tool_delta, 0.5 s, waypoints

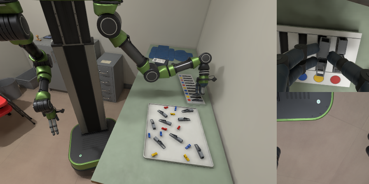R -551 824 639, 7 99 -13, 36 -15 -92, 126, tips 0 -75 146, 12 74 147, -12 74 147. L 446 599 769, 9 99 5, -5 5 -100, 11, tips 0 14 145, 12 -13 147, -12 -14 146. Base. Camera 1476, 2 62 79, 100 -3 0

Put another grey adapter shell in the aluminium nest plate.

R499500500500500500500t500500500i500500500m500500500 L500497508501500497489t500493497i500507498m500506498 B500500500
